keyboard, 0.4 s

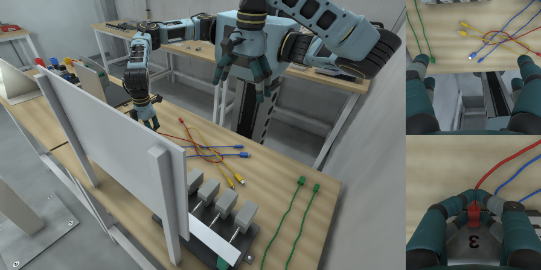R -202 496 611, 1 100 2, 80 0 -60, 0, tips 19 -2 131, 19 8 132, -19 15 131, -19 -13 131. L 101 226 471, 0 100 0, -75 0 66, 112, tips 19 66 131, 19 -66 131, -19 -66 131, -19 66 131. Base. Camera 1360, 1 64 77, 100 -2 0

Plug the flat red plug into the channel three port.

R> a1 f1 s3 j1 thumb -1 0 1 middle 0 0 1
